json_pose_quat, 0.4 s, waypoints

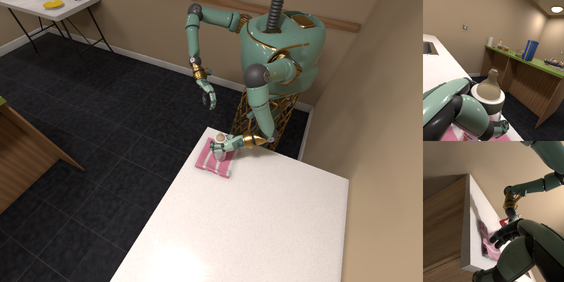R 339 63 78, 16 41 -90, -26 90 36, 50, tips 13 8 104, 18 71 105, 3 71 105. L 383 277 101, 44 -74 -51, -86 -50 -3, 24, tips 13 -22 104, 18 -57 104, 3 -61 104. Camera 539 676 714, -19 -54 -82, -94 33 0
{"right": {"position": [0.339, 0.063, 0.078], "rotation": [0.108, -0.113, 0.967, 0.200], "gripper": 0.050, "thumb": [0.013, 0.008, 0.104], "index": [0.018, 0.071, 0.105], "middle": [0.003, 0.071, 0.105]}, "left": {"position": [0.383, 0.277, 0.101], "rotation": [0.237, 0.749, -0.439, 0.435], "gripper": 0.024, "thumb": [0.013, -0.022, 0.104], "index": [0.018, -0.057, 0.104], "middle": [0.003, -0.061, 0.104]}}

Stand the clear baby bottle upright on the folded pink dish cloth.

{"right": {"rotation": [0.108, -0.112, 0.967, 0.200]}, "left": {"position": [0.382, 0.276, 0.095], "rotation": [0.236, 0.750, -0.440, 0.433], "gripper": 0.009, "thumb": [0.015, -0.034, 0.101], "index": [0.018, -0.052, 0.103], "middle": [0.004, -0.056, 0.103]}}
